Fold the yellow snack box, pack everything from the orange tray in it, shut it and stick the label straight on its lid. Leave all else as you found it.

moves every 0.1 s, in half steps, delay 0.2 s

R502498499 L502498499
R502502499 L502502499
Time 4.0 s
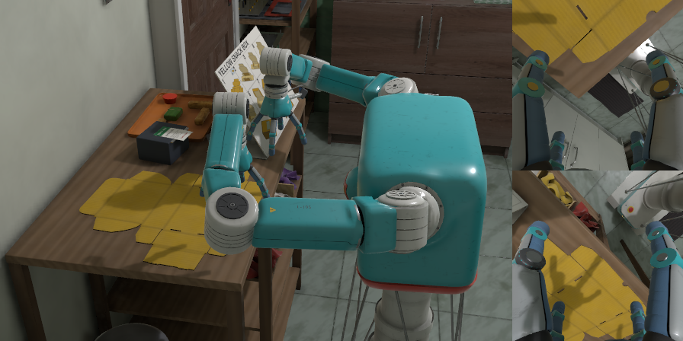C531 R508703634500600501481500402126t500427623i572500623m500572623r428500623e535682693 L483702561500600500519500598126t500573623i573500623m500427623r427500623e484671493

R502516499e502508506 L502516499e499514498
R502534499e502524506 L502534499e495528497
R500544500e500536506 L500546500e495540497
R500546500e500538506 L500546500e496542499
R502544501e500538506 L502542499e494544500
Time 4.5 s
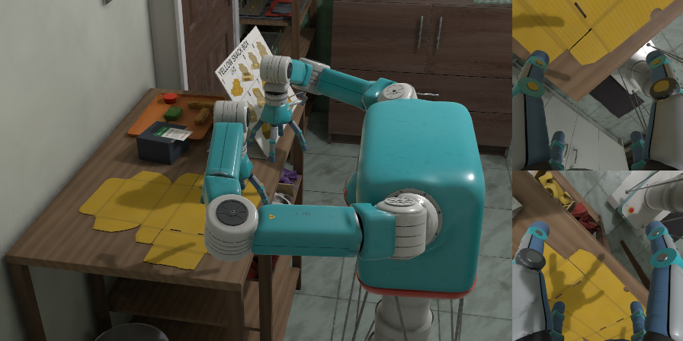C531 R508710634500600500481500402126t500427623i572500623m500572623r428500623e535686694 L483709561500600499519501598126t500573623i573500623m500427623r427500623e483676492

R502530499e497532503 L502530499e494536502
R502514499e496518501 L504514499e496520501
R504500499 L504500499
hold
hold
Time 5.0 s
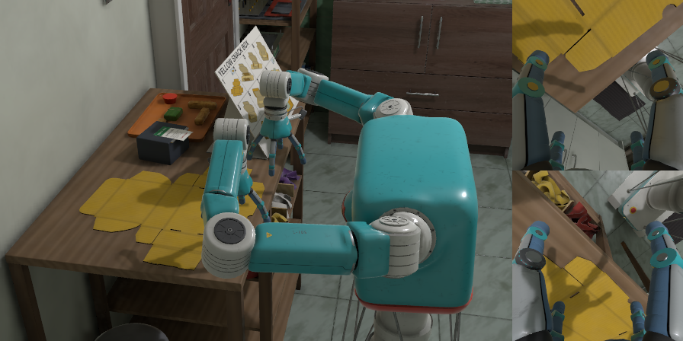C531 R508718634500600501481500402126t500427623i572500623m500572623r428500623e534693695 L483717561500600499519501598126t500573623i573500623m500427623r427500623e482684492

hold
R498500501500502500500t500501500i499500500m500499500r501500500 L498498501500502500500t500499500i499500500m500501500r501500500
R486500502500508500500t500509500i491500500m500491500r509500500e502488501 L482500501501508502500t500491500i491500500m500509500r509500500e499490496
R470504504499516498500t500509502i494500502m500494502r506500502e502478501 L463504502499514504500t500488500i488500500m500512500r512500500e501478498
R462506506499518498500t500513503i481500504m500481504r519500504e502476501 L453506503500518506500t500489500i489500500m500511500r511500500e504476499
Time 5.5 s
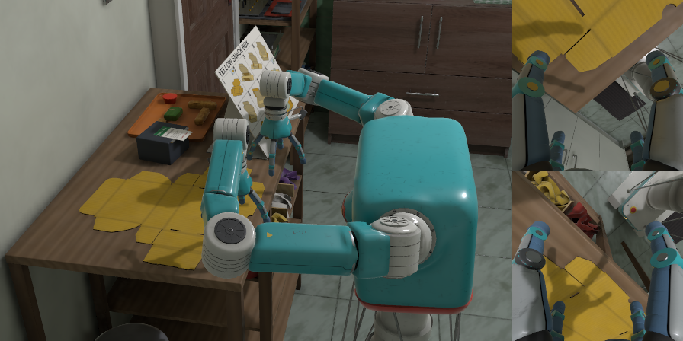C531 R507718634500600500479500402125t500431624i569500624m500569624r431500624e534692695 L481717562500600500522500598126t500570623i570500624m500430624r430500624e482683492

R460504507498520499500t500501499i497500499m500497499r503500499e502476499 L449504504500522506500t500492500i489500500m500511500r511500500e505478496
R447506511498528499500i501500498m500501498r499500498e496472495 L432506502500528508500t500494500i489500500m500511500r511500500e500492506
R431510513498536499500t500497498i504500497m500504497r496500497e491470490 L412510504499534511500t500495500i489500500m500511500r511500500e497504513
R423514513497538497500t500502499i500500498m500500498r500500498e483476484 L404516504499536511500t500495500i489500500m500511500r511500500
R423512513497538497500t500512501i483500501m500483501r517500501e480492479 L404514506499538511500t500494500i489500500m500511500r511500500
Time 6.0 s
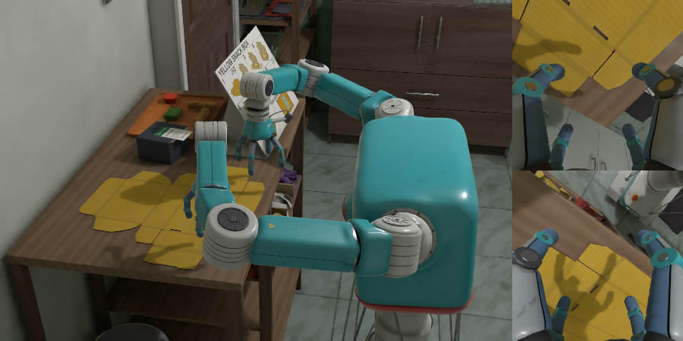C531 R493721637502600498456500410112t500437623i562500624m500562624r438500624e534685694 L463720562493600499544504590093t500555624i551500624m500449623r449500623e483679493

R427510512498538499500t500502500i499500500m500499500r501500500 L406514505499538511500t500492500i489500500m500511500r511500500
R427512512498538499500 L404514506499540511500t500491500i495500500m500505500r505500500
R425514513497538497500i507500499m500507499r493500499 L404514504499540513500t500491500i495500500m500505500r505500500
R425512513497538497500 L404514506499538513500t500491500
R425512513498538499500 L404512506501538510500t500494499i488500498m500512498r512500498
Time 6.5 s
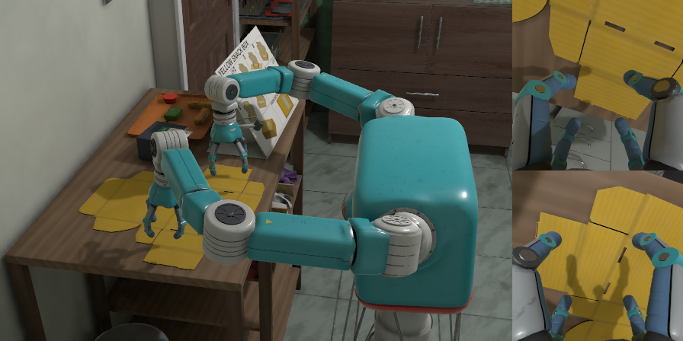C531 R472725640505600494427499432106t500440623i559500624m500559624r441500624e526685686 L436725564484599502572510568069t500543624i539500624m500461624r461500624e482682501

R431512513499536498500 L410512506501536510500i499500500m500501500r501500500
R458506507500522500500 L445508503500524508500t500498500
R488498501501508502500 L484500500
Li502500500m500498500r498500500
hold
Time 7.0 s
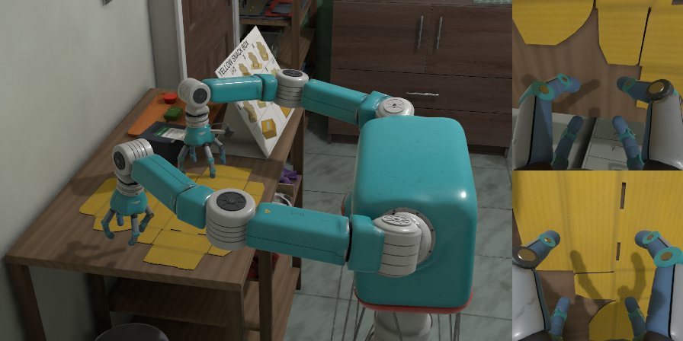C531 R458728642505599491412500452107t500440623i560500623m500560623r440500623e520686678 L418728565479598507586515549059t500537623i536500623m500464623r464500623e483684513

hold
hold
hold
R502494499 L504494499
hold
hold
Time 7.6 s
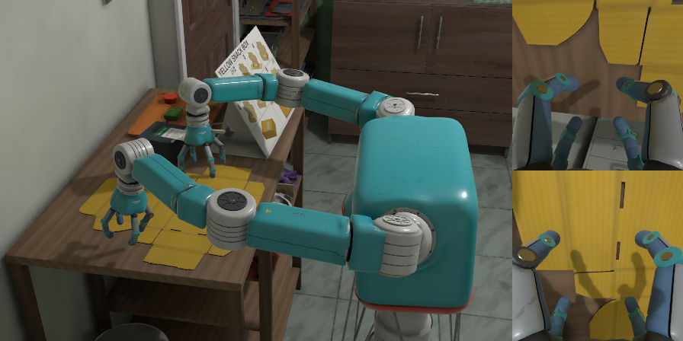C531 R458727643505599491412500452107t500440623i560500623m500560623r440500623e520686678 L418728565478597507586516549060t500536623i537500623m500463623r463500623e483683513

hold
R506526500 L505528496
R511552503 L509556493
R511552503 L509556493
R508532500e507512510 L508532498
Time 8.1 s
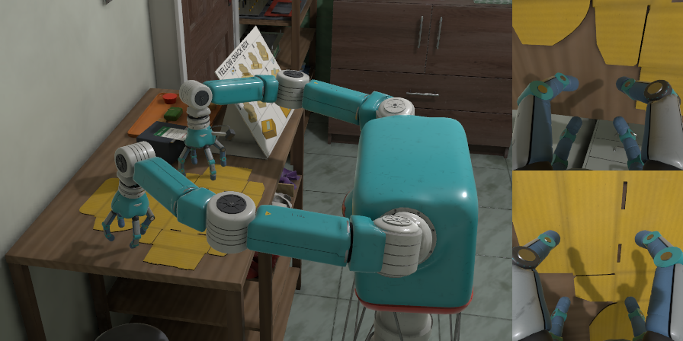C531 R459733643505599491413500452107t500440623i560500623m500560623r440500623e521689679 L419734564479597507586516549060t500536623i537500623m500463623r463500623e482687510

R506514500 L506512498
R504508501
hold
R502508501497502497500
hold
R504506499 L502500499r498500501
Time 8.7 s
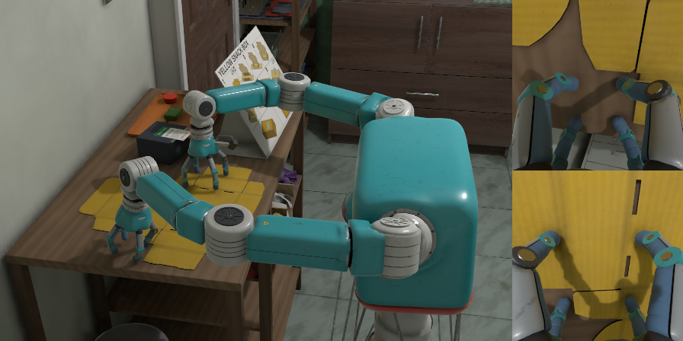C531 R460737643504600492412499452107t500440623i560500623m500560623r439500623e521690680 L420738564479597507586516549060t500536623i537500623m500463623r464500623e482689508

R513502486497500497500 L511500495
R519498472r502500501 L521498486r497500501
R520496459497498497500r505500502 L525498470500498500500t500501500
R516496452r506500502 L521498455r496500501
R513498449498498499500r506500502 L519498449500496500500r496500501
R511498451498496499500r507500502 L519498449
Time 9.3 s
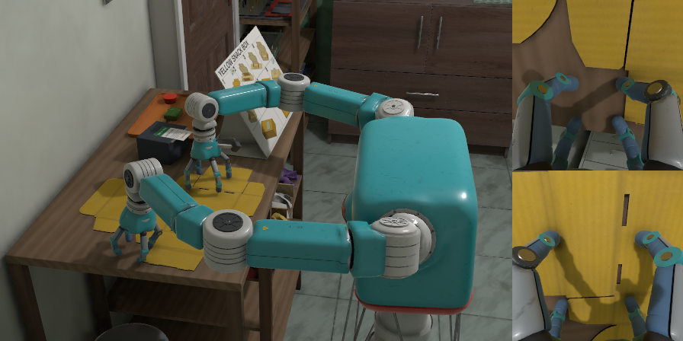C531 R463737636505600492413500451107t500440623i560500623m500560623r436500623e520691679 L424738559478597506586516549060t500536623i537500623m500463623r465500623e481689498

R511498451 L520498451500498500500r495500500
R513500449r508500501 L519500449500498500500
R513500449498496501500 L517498450500496500500r499500500
R511500449 L517498450r502500500
R511500449498496499500r506500501 L517498450500498500500
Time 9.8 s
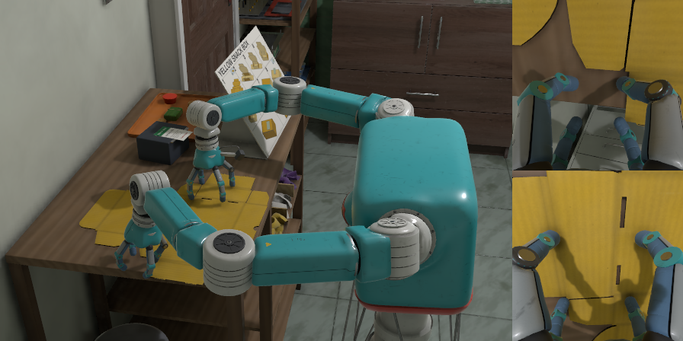C531 R466736622505600492414500449107t500439623i560500623m500560623r439500623e517691674 L429738544478597506584516552060t500537623i537500623m500463623r461500623e483689483

R511500451499496498500 L519498449500496500500
R511500451e489496474 L519498449
R511500451498496499500 L518496452500498500500
R511500449 L518496452500498500500
R508496454498498501500 L514494455500496500500
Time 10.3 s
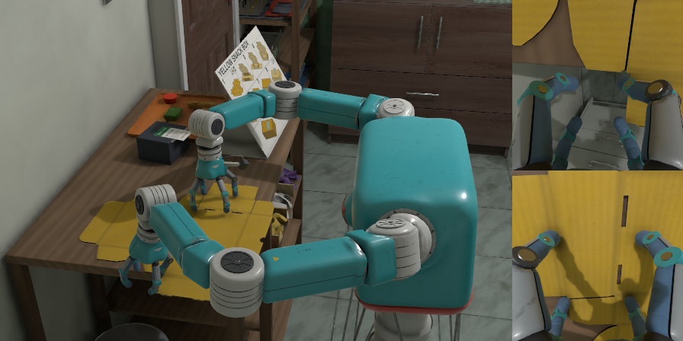C531 R468736610505600492416500446107t500439623i560500623m500560623r440500623e514691667 L434738531478597505583516554060t500537623i537500623m500463623r463500623e488689469

R500476477 L502474470
R492458502 L491456490
R494464510r498500500 L492464500
Rr496500499
Rr496500499
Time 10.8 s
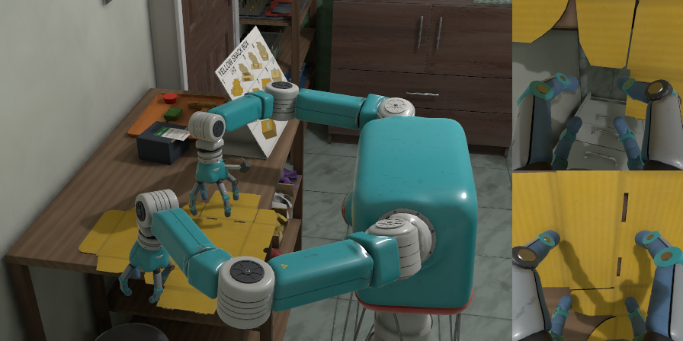C531 R468731605505599491416500445107t500439623i560500623m500560623r444500624e512688663 L434732524478597505582516556060t500537623i537500623m500463623r463500623e490686465

Rr497500499
R501492502 L503490503
R498462501 L513462509502502501500
R494436502 L526434518507502502500
R494444502503500503500 L549438534512504505500
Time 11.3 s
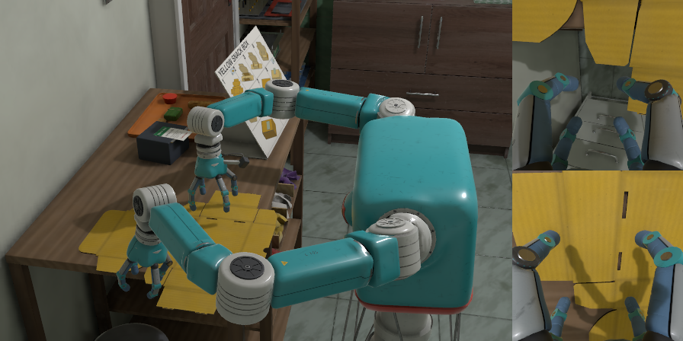C531 R467728605505599491416500445107t500440623i560500623m500560623r439500623e512686663 L434730525478597506582515555060t500537623i537500623m500463623r463500623e490684465

R493468504505500505500 L566460550519508507500
R489482505507500502500 L570474559521508507500
R487484506507500502500 L573474561521508507500
R489486505505500505500 L575474560521508507500
R489486505505500505500 L575476560521508509500
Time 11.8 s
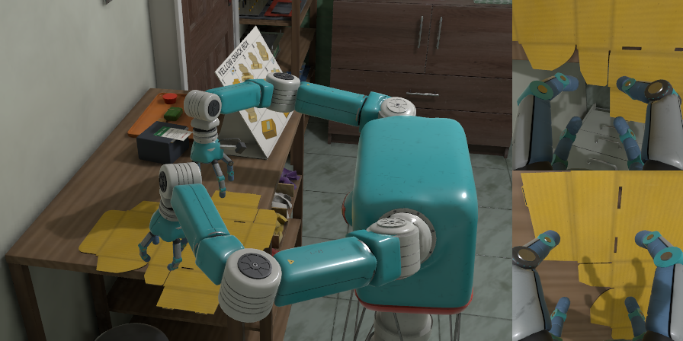C531 R464719607503600495416500445107t500440623i560500623m500560623r439500623e512681659 L450718539473594522584512553060t500537623i537500623m500463623r463500623e493681461

R487486506505500505500 L573478561521508509500
R487486506505500503500 L567478556519506507500
R495490504504500501500 L543484534511504503500
R501494502 L516492512
hold
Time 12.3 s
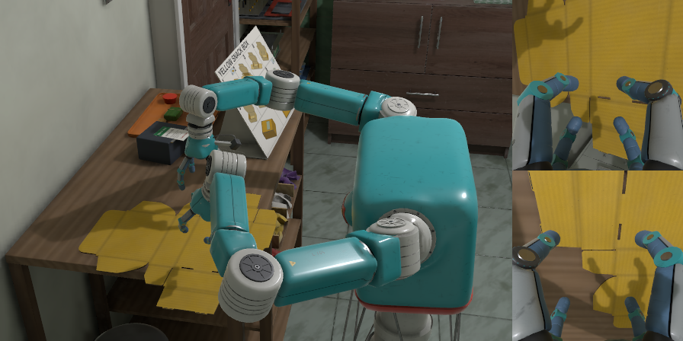C531 R461716608500600499416500445107t500440623i560500623m500560623r439500623e512678657 L467713553469587539586509549060t500537623i537500623m500463623r463500623e492681462

hold
hold
B499500494
B498500485
B496500473
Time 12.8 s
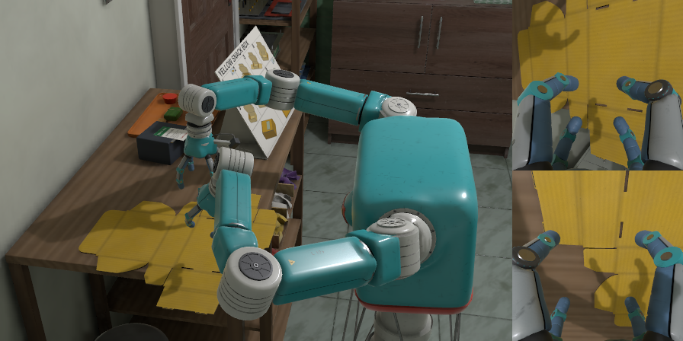C531 R461716609500600500416501446107t500440623i560500623m500560623r439500623e512678657 L467713555470587540587508548060t500537623i537500623m500463623r463500623e492681462

B494499462
R503496501 L503498501 B493498452
R501498502 B492497442
R501500504 B491495434
L501496502 B490493427
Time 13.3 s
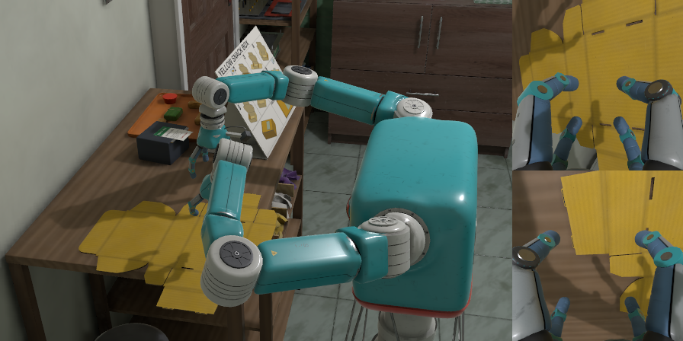C531 R471716623500600500409500458107t500440623i560500623m500560623r439500623e528678664 L470713569475587543593509536060t500537623i537500623m500463623r463500623e481681474

B489491418
B489489411
R501496502 B489487407
L501498502500502500500 B489484405
B491482403
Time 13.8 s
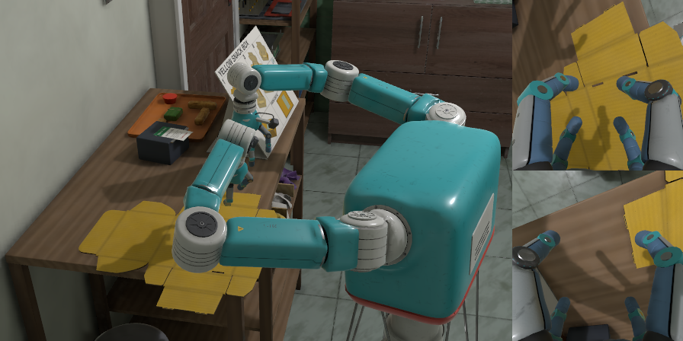C531 R496716647500600500401500484107t500440623i560500623m500560623r439500623e559678671 L480713595488587548599509510060t500537623i537500623m500463623r463500623e466681499

B492479402
R500498503500502500500 B494477410
L500496497 B495475418
B496472431
B497469444
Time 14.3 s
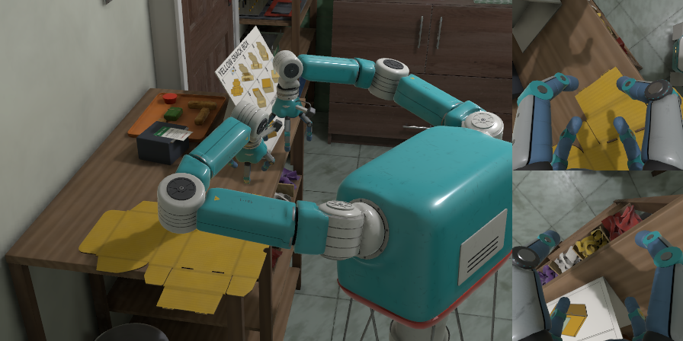C531 R523716664500600500400500509107t500440623i560500623m500560623r439500623e592678671 L494713617500587550598509484060t500537623i537500623m500463623r463500623e456681530

B498467455
B499466471
R499496497500498500500 L500496496500498500500 B500464485
R498496495 B495463495
L500496496 B483462502
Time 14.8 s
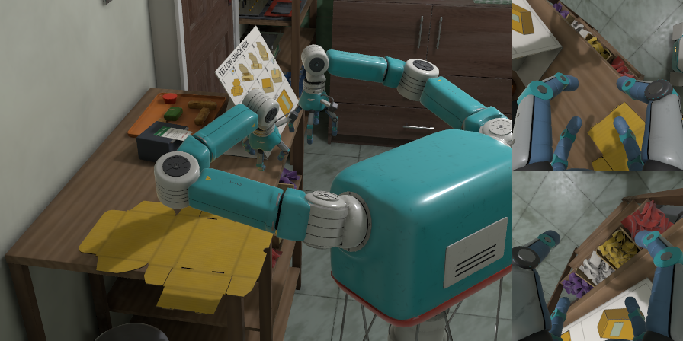C531 R537716672500600500403500522107t500440623i560500623m500560623r439500623e607678669 L502713629507587549595508471060t500537623i537500623m500463623r463500623e453681548

B467465485
L508494495 B455467476
B450468474
B451469474
B458470474
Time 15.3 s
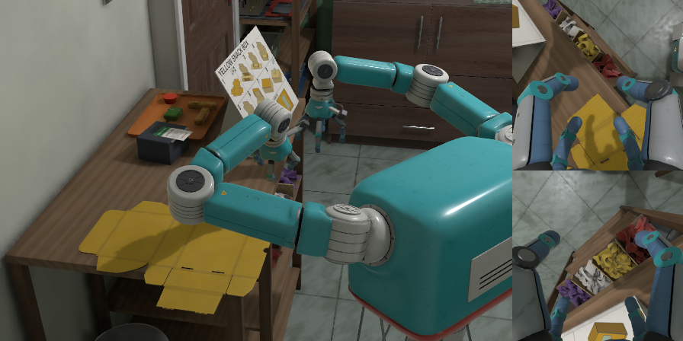C531 R543716654500600500402500518107t500440623i560500623m500560623r439500623e613678655 L511713610505587550597509476060t500537623i537500623m500463623r463500623e465681527

R502498501 B471470474
hold
B498470480
B504470502
R498498499 L498496499 B507469533
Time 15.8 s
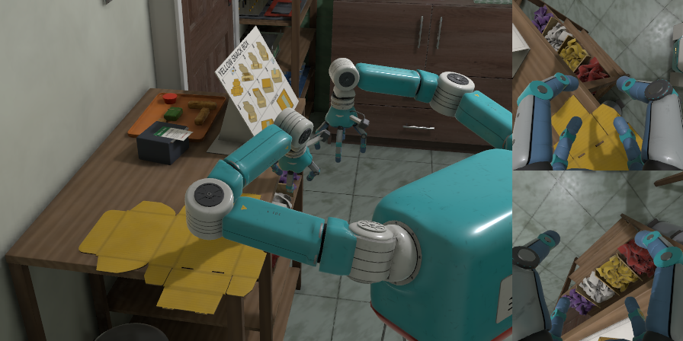C531 R556716647500600500403500522107t500440623i560500623m500560623r439500623e626678644 L521713605507587549595509471060t500537623i537500623m500463623r463500623e472681524

R496492491 L497494489 B509470555
R498494495 B512471571
R498498499 B514473581
R497500501 L497500501 B516475592
L498496496 B518478598
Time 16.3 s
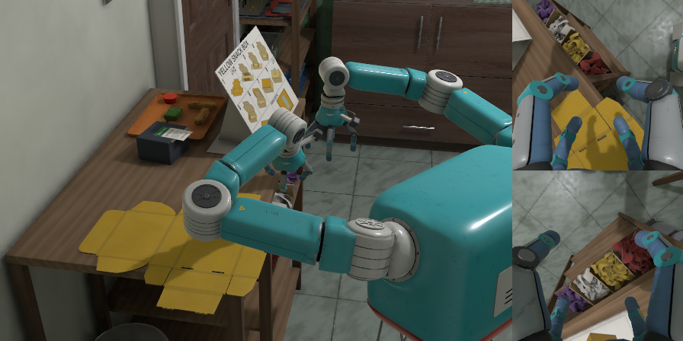C531 R540716645500600500401500511107t500440623i560500623m500560623r439500623e610678650 L510713599501587550598509482060t500537623i537500623m500463623r463500623e471681513

R500496497 B519481601
B520484605
B521487605
B522490604
B522494599
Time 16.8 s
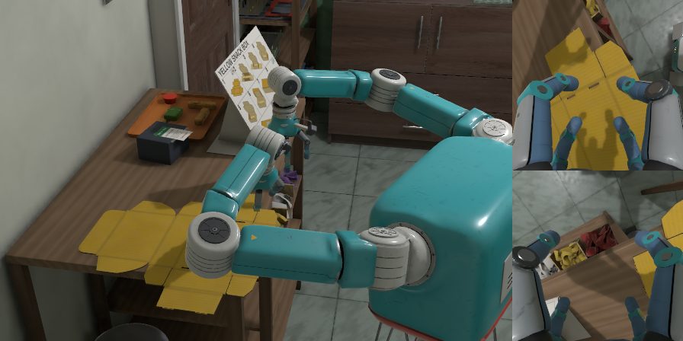C531 R507716629500600500401500483107t500440623i560500623m500560623r439500623e573678653 L491713576488587548599508510060t500537623i537500623m500463623r463500623e477681483

L499498498 B521497592
B520500580
B519503565
B516505553
L501498502 B513507539
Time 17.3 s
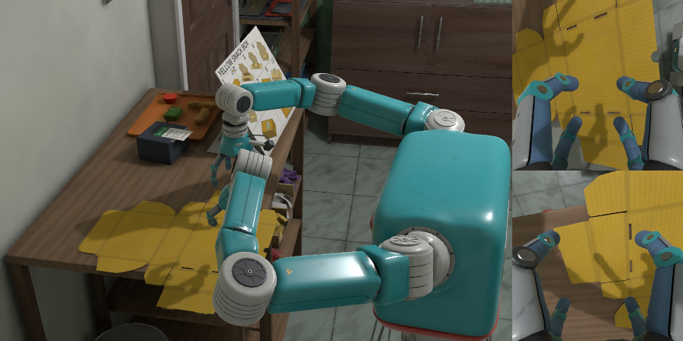C531 R479716604500600500410500455107t500440623i560500623m500560623r439500623e534678646 L479713549474587543592509539060t500537623i537500623m500463623r463500623e493681455

R504494501 B510509523
B506511508
R504496505 L503496503
hold
hold
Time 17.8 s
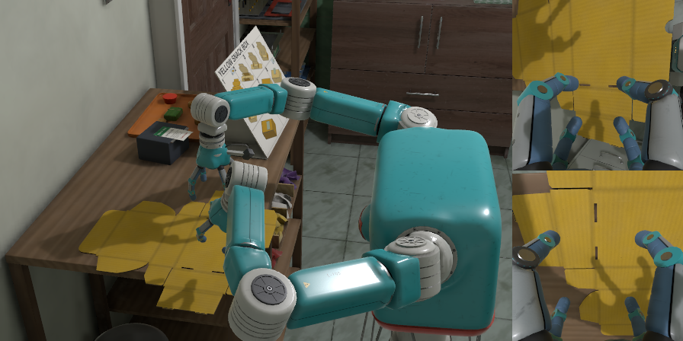C531 R470716595500600500415500447107t500440623i560500623m500560623r439500623e522678643 L475713541470587540588508547060t500537623i537500623m500463623r463500623e497681449

hold
L502496499
hold
hold
R477526488t500499500i502500500m500502500r499500500 L516516510506488500500 B500500500
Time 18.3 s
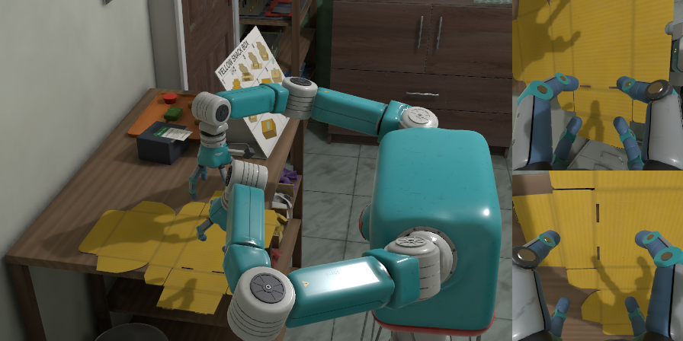C531 R470716596500600500415500448107t500440623i560500623m500560623r439500623e522678643 L475713541470587540588508546060t500537623i537500623m500463623r463500623e497681449

R454556479500498500500 L529536520513474502500
R444572474501496502500i501500500m500501500 L532546523516470503500
R449566476 L535542525515470502500
R465560482501498502500 L539538525515470502500
R480550489 L541536525513472502500
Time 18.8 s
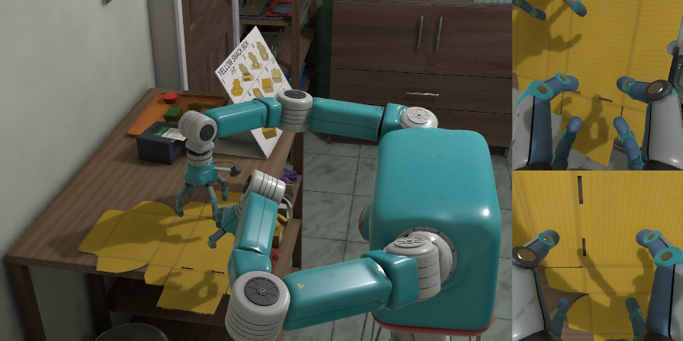C531 R459730591500600500416500446110t500439623i562500623m500562623r439500623e518685631 L481722546461582542577504564060t500537623i537500623m500463623r463500623e495686452

R492534496 L558536530509482501500
R500520500 L570540537
R502518499 L554554531500498500500
R502522499 L524564524
R502524499 L488542516
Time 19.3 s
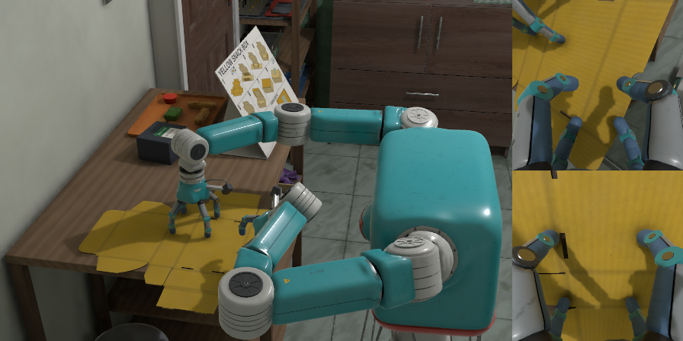C531 R456737590500600499416500446110t500438623i562500623m500562623r438500623e518689627 L496736555454579541567500574060t500537623i537500623m500463623r463500623e489695466

L462508512
L466482506
L480466504
L492456502
L490454501
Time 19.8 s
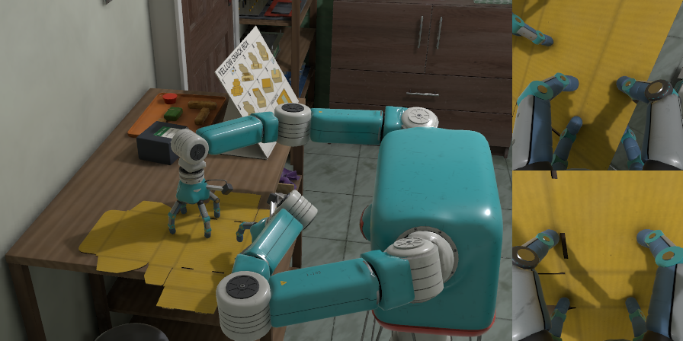C531 R456737590500600499416500446110t500438623i562500623m500562623r438500623e518690627 L491736557455579541567500574060t500537623i537500623m500464623r461500624e489697468

Ri499500501r500500501 L475448506r504500499
L459446509r507500499
L443454511r511500498
L433472513r515500498
Rt500499500 L427494514r517500498
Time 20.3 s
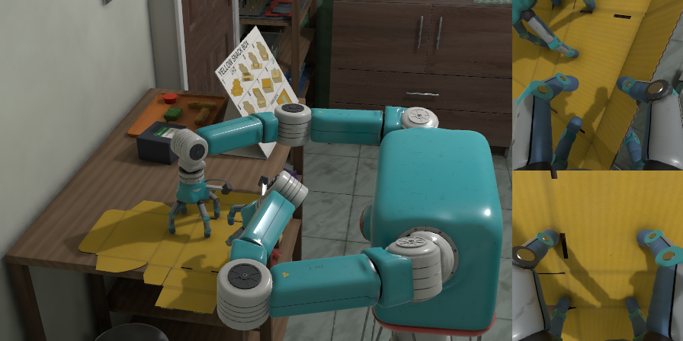C531 R456737590500600500415500447110t500438623i562500623m500562623r438500623e518690627 L484725559455579541567500574060t500537623i537500623m500463623r453500624e489690467

L429516516r517500498
L443538511r518500498
L461546508r516500498
Ri499500502 L481516500r511500499
Ri501500502 L498480494r506500502
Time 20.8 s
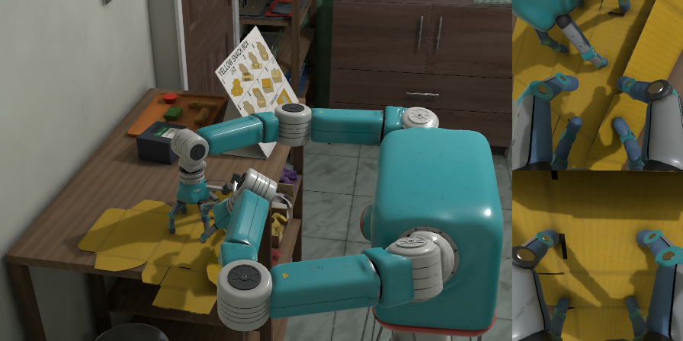C531 R456737590500600499415499447111t500437623i560500623m500562623r436500623e518690627 L470729561455580541567500574060t500537623i537500623m500463623r471500619e489693468

Rt500501501r504500501 L505454484r502500503e505468482
Ri502500501 L510444472r499500503e509460468
L505442456r497500502
Rr504500501 L501448449r494500501
Rt500502500 L500466466r493500500
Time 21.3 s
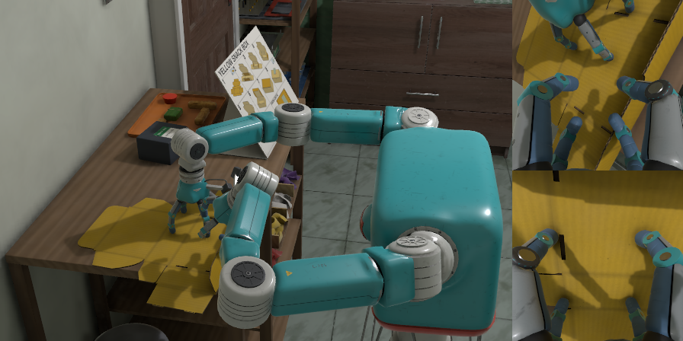C531 R456737590500600499415500447111t500437623i560500624m500562623r436500623e518690627 L472718555454579541567500574060t500537623i537500623m500463623r471500623e491686462

Ri503500501r505500501 Lr494500500
Ri503500500
Ri503500500
Ri503500500r505500501
Rt500502500r506500501
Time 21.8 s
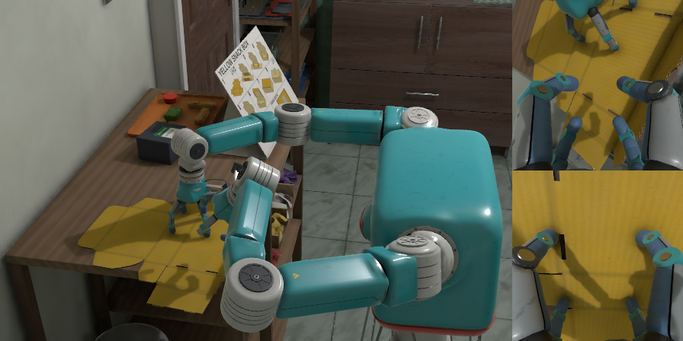C531 R456737590500600499415500447111t500438623i561500623m500562623r437500623e518690627 L472714551454579541567500574060t500537623i537500623m500463623r464500623e493684458

L496498499
Ri503500500 L494498500
Ri503500500
hold
Rr507500502
Rt500503501
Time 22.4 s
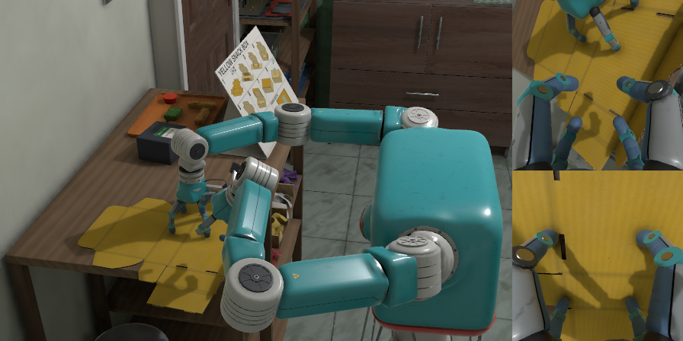C531 R456737590500600499415500447111t500438623i561500623m500562623r437500623e518690627 L471714551454579541567500574060t500537623i537500623m500463623r464500623e493684458

R503522495i504500500 L488498489504498492500
R505518494503500501500 L467498468513494481500
R504514492503502501500 L452498452519490473500
R505510490503504501500 L448498447518488469500
R505508490503504501500r507500501 L449496449518490469500
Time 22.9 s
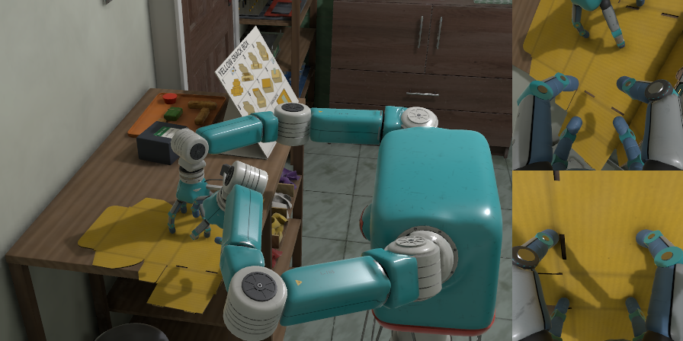C531 R456737590500600499415500447110t500438623i561500623m500562623r438500623e518690627 L465714546462580545563487577060t500537623i537500623m500463623r464500623e495686451

R506504492503504501500 L449496451520490469500
R505500490500506500500r506500501 L454500452520488469500
R507498489r504500501 L458504452518488471500
R516496485501504502500t500500499i501500500r504500501 L467504460518490471500
R527496479t500499500i498500500 L473506468518490469500
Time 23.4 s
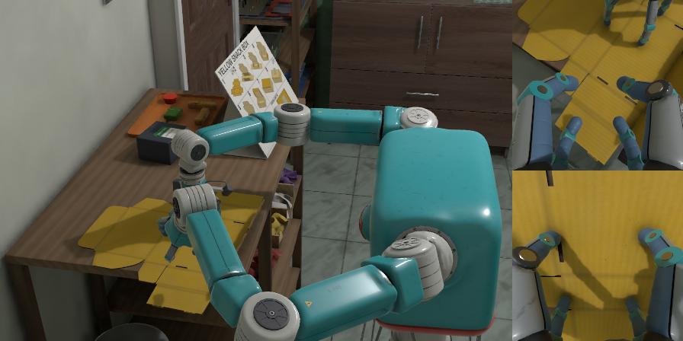C531 R457737588500600500413500451108t500440624i565500623m500562623r440500624e518689627 L452715532480580556546457578060t500537623i537500623m500463623r464500623e499691443

R534496475t500498500i497500500r501500500e500496515 L480508475518488469500
R537496472r497500499 L484510476518488469500
R537496470r495500499 L487510477518490471500
R535498470 L485510479518490471500
R535498472499500498500 L484512482518488469500
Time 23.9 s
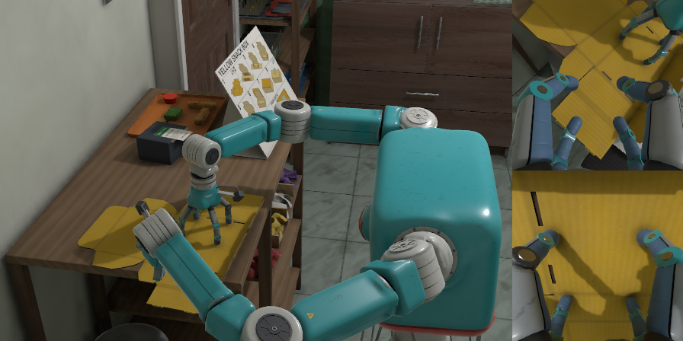C531 R466737581499600500412499452110t500439623i562500623m500562623r440500623e518689631 L446718525497572569520432571060t500537623i537500623m500463623r464500623e500696441

R537498472 L485512484518488469500
R540498473499498498500 L483512486518488471500
R543498478500496500500 L480512489517488474500
R545498484500494500500 L477514493516486476500
R546498488500494500500 L474514496514486479500
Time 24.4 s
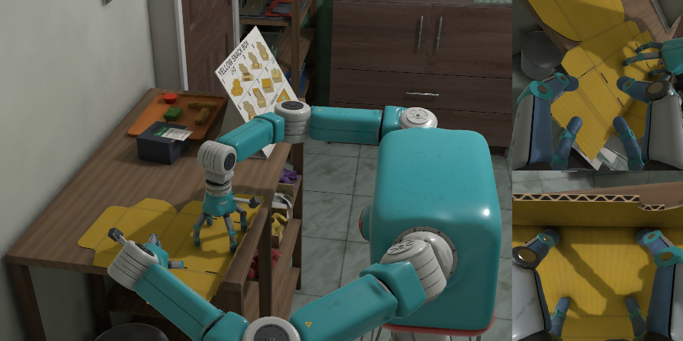C531 R476737574499600500413500450110t500438623i561500623m500562623r439500623e518690632 L441721521506559580492420559060t500537623i537500623m500463623r464500623e500702443

R548498487499494498500e502498514 L472516498514486479500
R550498486499494498500 L471514503516486478500
R550498487500492500500 L470514503516484478500
R549498489500492500500 L470512503514484479500
R539498490 L478510503510488484500
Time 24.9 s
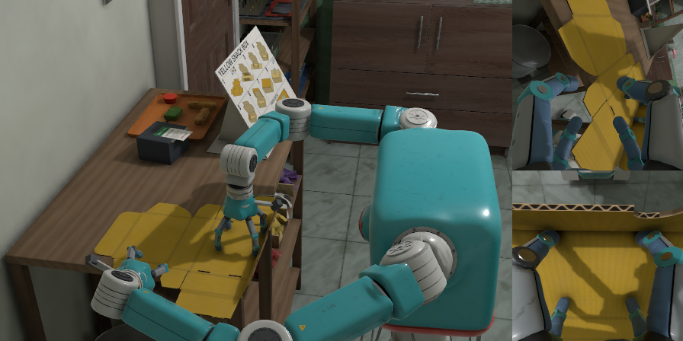C531 R488737571500600500416500445110t500438623i561500623m500562623r439500623e519690636 L434725522506547588470417546060t500537623i537500623m500463623r464500623e498708448

L492504502504494492500
R506498498 L500498500
hold
hold
hold
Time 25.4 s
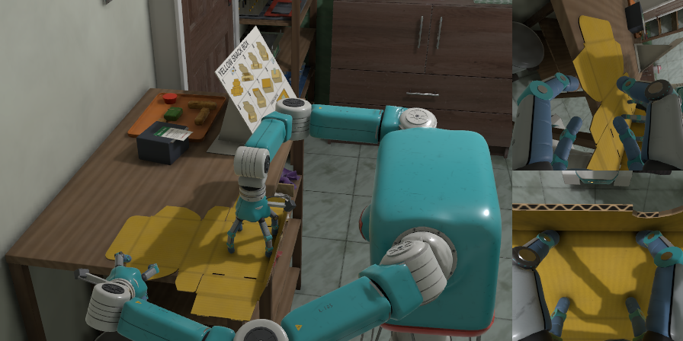C531 R493737570500600500417500444110t500439623i561500623m500562623r439500623e519690636 L430727522504542590461417540060t500537623i537500623m500463623r464500623e497710450

hold
L504496501
hold
L504496499
hold
